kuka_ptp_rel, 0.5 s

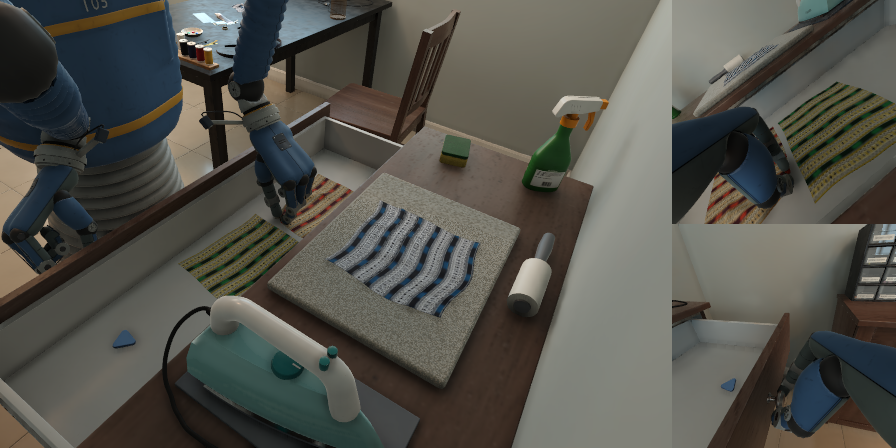R joints 83 7 26 134 52 100 70, 348 -311 48, 53 -4 -85, -6 -100 1, 15, tips 24 39 199, 30 87 200, 11 72 101, -19 69 90. L joints 107 -9 12 120 11 53 -9, 524 113 23, 2 0 -100, -99 16 -2, 0, tips 27 -57 195, 30 -93 197, 11 -70 103, -18 -67 92. Torso joints 311. Camera 1048 -559 730, -36 66 -65, 84 54 8

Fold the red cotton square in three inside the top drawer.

R: GRIP(0.1)
L: PTP_REL {A1 0.06, A2 0.00, A3 0.01, A4 -0.05, A5 0.03, A6 -0.10, A7 -0.02}
L: GRIP(0.4)
L: SET_thumb({thumb_x -0.2, thumb_y 3.0, thumb_z 1.6})
L: SET_index({index_x 0.3, index_y -2.9, index_z 1.0})
L: SET_middle({middle_x 0.1, middle_y 1.2, middle_z 11.0})
L: SET_ring({ring_x 0.1, ring_y 1.9, ring_z 9.1})
